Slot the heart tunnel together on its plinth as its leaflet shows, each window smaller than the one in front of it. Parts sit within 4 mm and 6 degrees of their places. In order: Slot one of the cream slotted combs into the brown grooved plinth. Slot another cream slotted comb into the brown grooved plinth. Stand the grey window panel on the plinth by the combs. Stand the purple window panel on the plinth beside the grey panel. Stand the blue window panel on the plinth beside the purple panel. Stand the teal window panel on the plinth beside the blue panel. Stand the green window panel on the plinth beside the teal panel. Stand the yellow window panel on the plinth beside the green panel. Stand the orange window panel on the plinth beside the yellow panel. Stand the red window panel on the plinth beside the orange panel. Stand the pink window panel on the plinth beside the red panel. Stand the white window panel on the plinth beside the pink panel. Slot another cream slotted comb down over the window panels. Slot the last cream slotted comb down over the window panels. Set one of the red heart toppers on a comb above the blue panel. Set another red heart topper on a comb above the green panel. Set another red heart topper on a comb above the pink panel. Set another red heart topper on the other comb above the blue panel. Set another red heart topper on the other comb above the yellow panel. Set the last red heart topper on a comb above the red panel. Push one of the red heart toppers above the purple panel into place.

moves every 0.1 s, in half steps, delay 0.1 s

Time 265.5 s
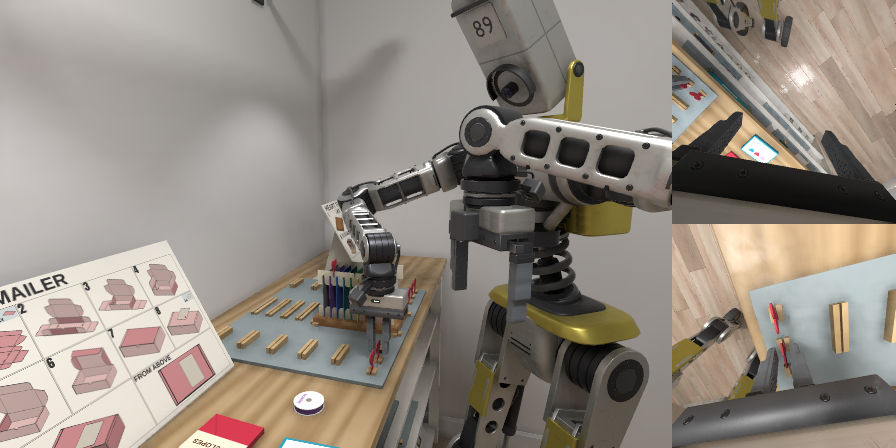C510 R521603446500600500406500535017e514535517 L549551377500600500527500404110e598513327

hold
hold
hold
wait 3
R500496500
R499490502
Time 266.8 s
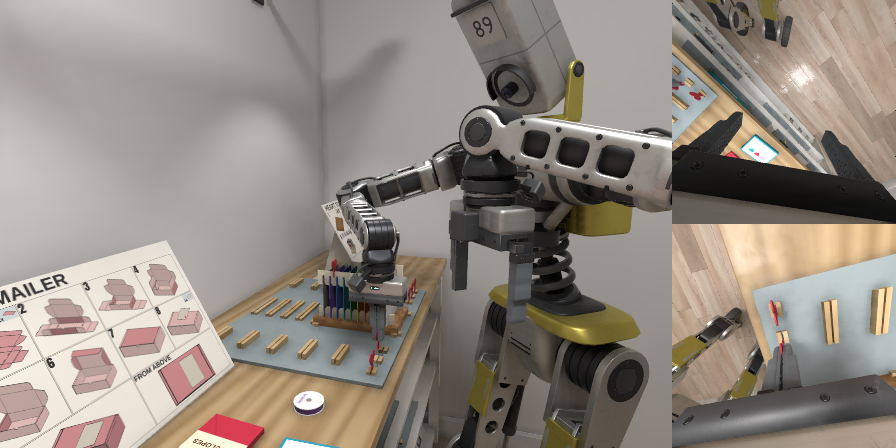C510 R521593447500600500406500535001e513531518 L549551377500600500527500404110e598513327

R489442533
R487444542
R487446547
R489448548
R489450548
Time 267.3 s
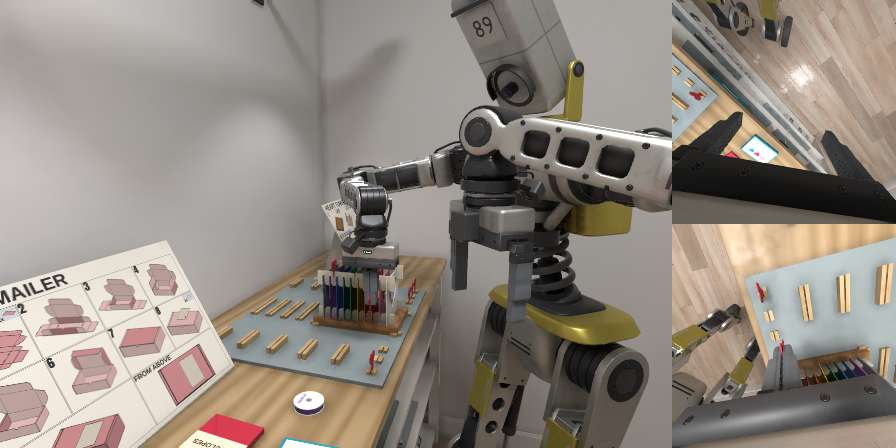C510 R518577459500600500406500535001e514522531 L549551377500600500527500404110e598513327

R487448547
R485446546
R486450551
R488460556
R487476562
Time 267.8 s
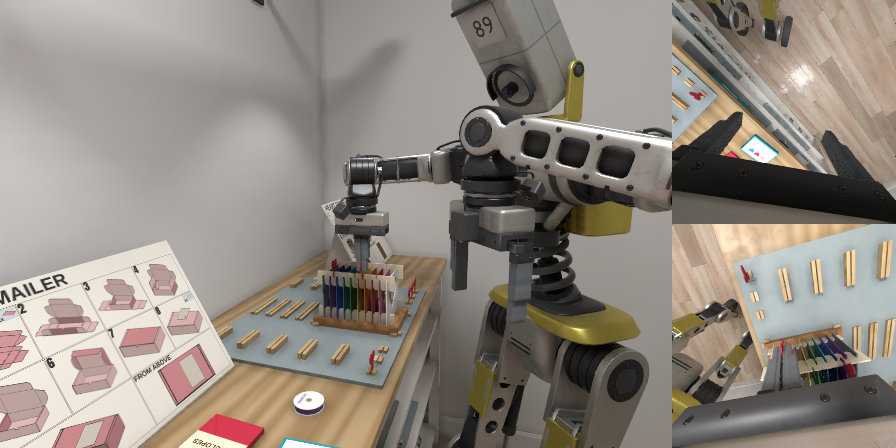C510 R514564473500600500406500535001e519515544 L549551377500600500527500404110e598513327

R485492566
R488502560
R491506549
R497512531
R501516518
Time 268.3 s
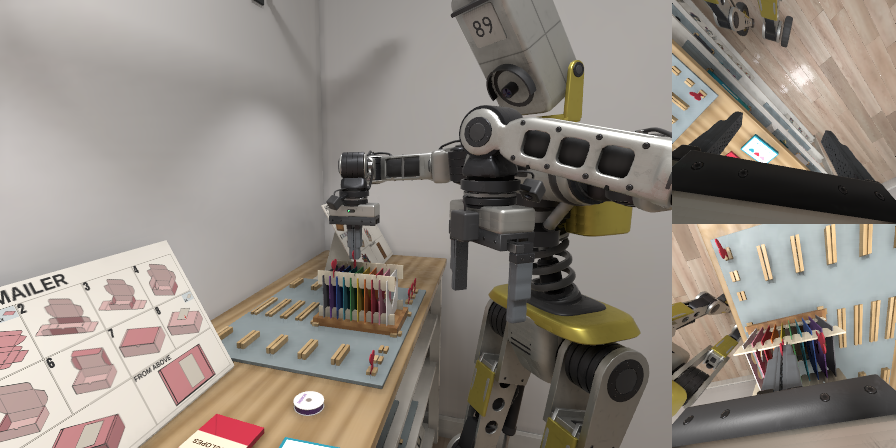C510 R511564487500600500406500535001e528514557 L549551377500600500527500404110e598513327

R500514509
R500510504
hold
hold
R500500500
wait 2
R499502502
R499506502
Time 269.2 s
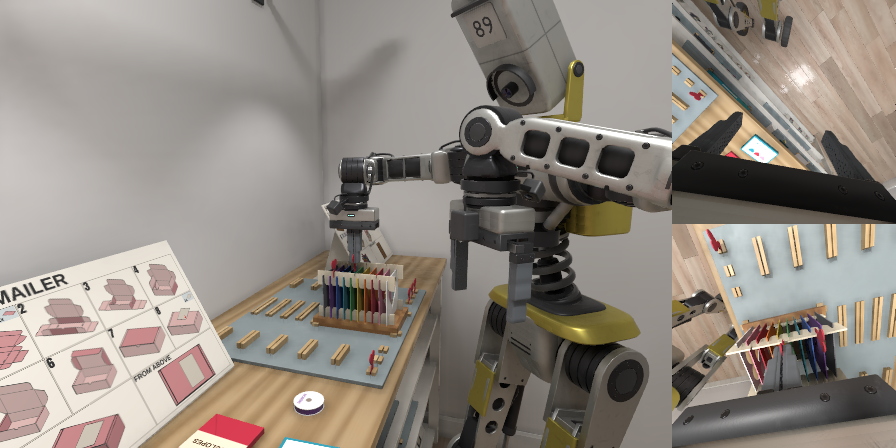C510 R511566488500600500406500535001e529515558 L549551377500600500527500404110e598513327

R499508502
R500510500
R500510500
R500510500
R500510500
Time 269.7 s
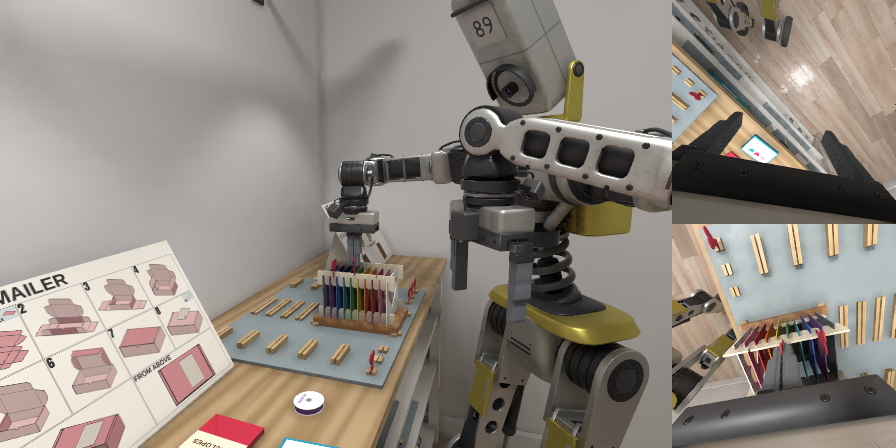C510 R511569489500600500406500535001e530516558 L549551377500600500527500404110e598513327

R500510500
R500510500
R500508500
R500506500
R501506498
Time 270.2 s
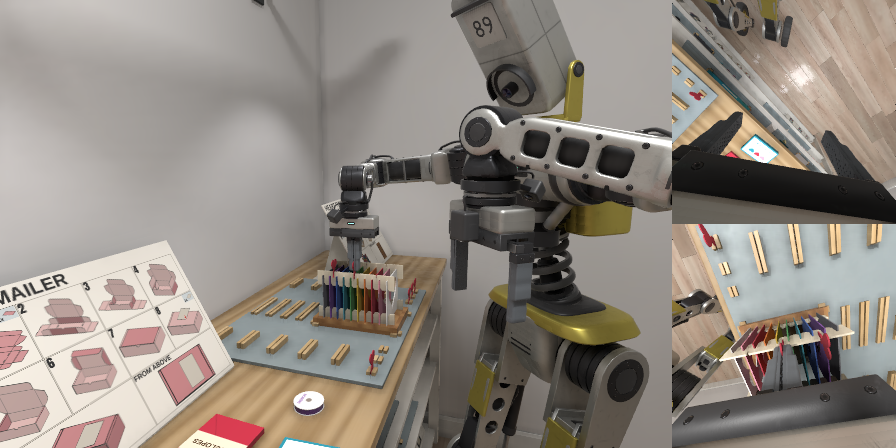C510 R511571489500600500406500535001e530517558 L549551377500600500527500404110e598513327

Re499492502
hold
hold
hold
hold
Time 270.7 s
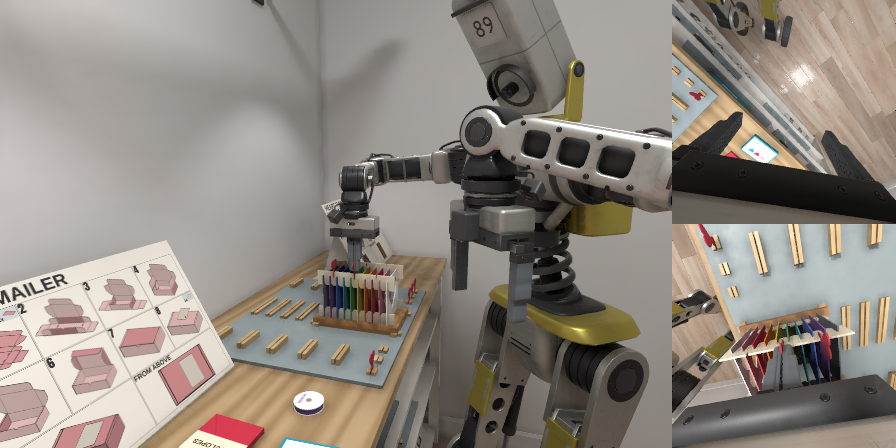C510 R511571489500600500406500535001e530515558 L549551377500600500527500404110e598513327

R500500500
hold
hold
hold
R500502500500500500517
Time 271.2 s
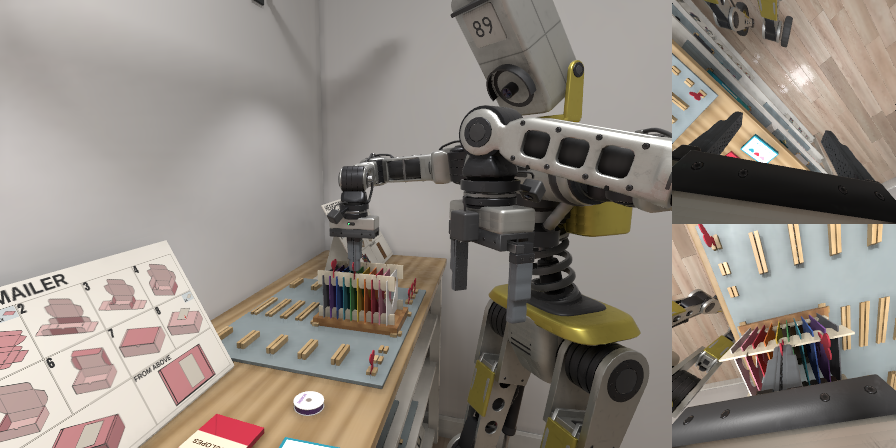C510 R511571489500600500406500535001e530515558 L549551377500600500527500404110e598513327

hold
R499504502
hold
hold
hold
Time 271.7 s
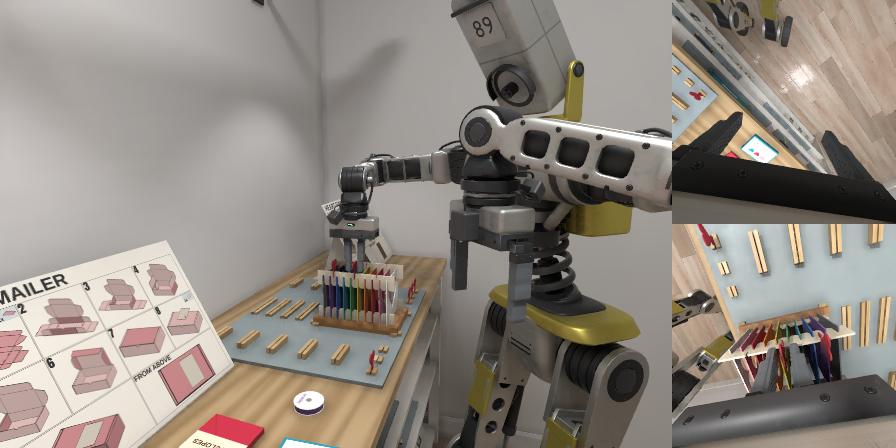C510 R511572489500600500406500535018e530516558 L549551377500600500527500404110e598513327

R500496500
R500490500
R500480500
R500468500
R502464490
R503472469
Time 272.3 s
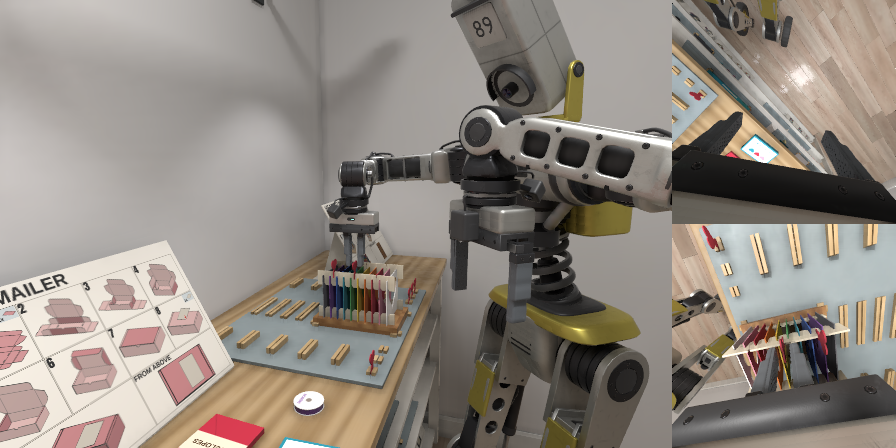C510 R511566489500600500406500535018e529514558 L549551377500600500527500404110e598513327

R506484443
R508496425
R510508416
R511520419
R508532425
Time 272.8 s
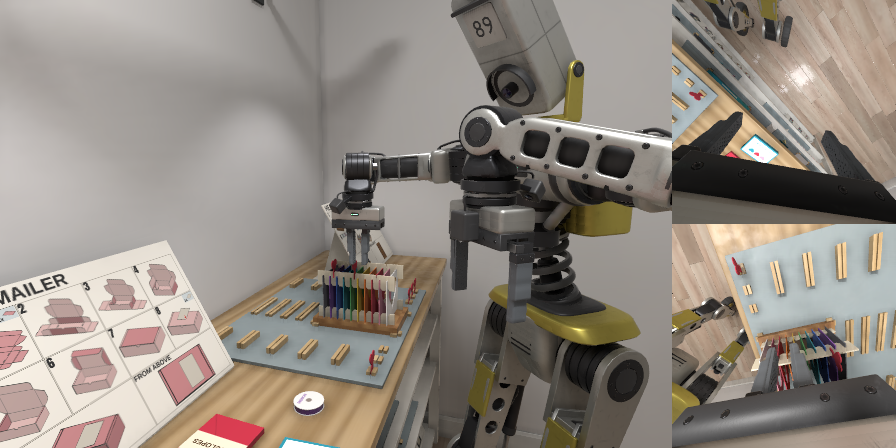C510 R513564473500600500406500535018e519515544 L549551377500600500527500404110e598513327

R508542431e473518435
R507548433
R505550432
R505552432
R505552432
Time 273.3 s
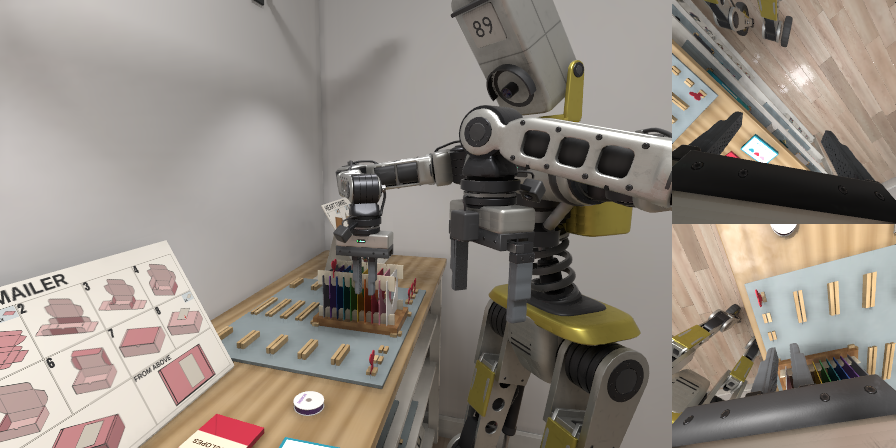C510 R515577451500600501406500535018e511522521 L549551377500600500527500404110e598513327

R506554434
R506558439
R506564454
R502562477
R499554493
